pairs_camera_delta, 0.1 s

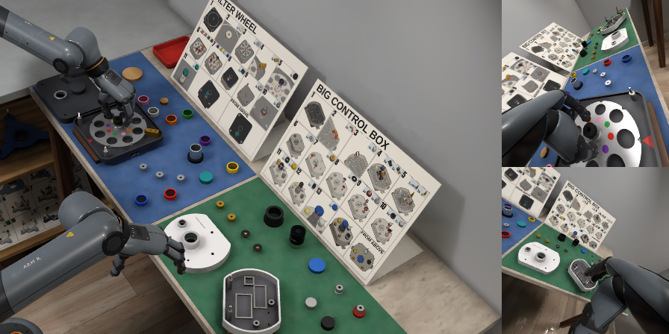R -203 187 1348, -8 70 71, 93 -20 30, 96, tips 17 -13 122, 29 106 123, 6 107 125, -18 107 121. L -354 -134 1858, -8 70 71, -95 -28 16, 22, tips 16 -20 124, 26 -73 125, 6 -44 74, -13 -40 67. Base. Camera 2180, 8 -70 -71

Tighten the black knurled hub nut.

R: position x=+0 y=+0 z=+0 | L: position x=+0 y=+1 z=-2 rotation rx=+1.7 ry=-11.1 rz=-12.1 grip=+1 thumb thumb_x=+0 thumb_y=+0 thumb_z=+0 index index_x=+0 index_y=+0 index_z=+0 middle middle_x=+0 middle_y=+0 middle_z=+0 ring ring_x=+0 ring_y=+0 ring_z=+0 | base forward=+0 left=+0 turn_left=+0.0
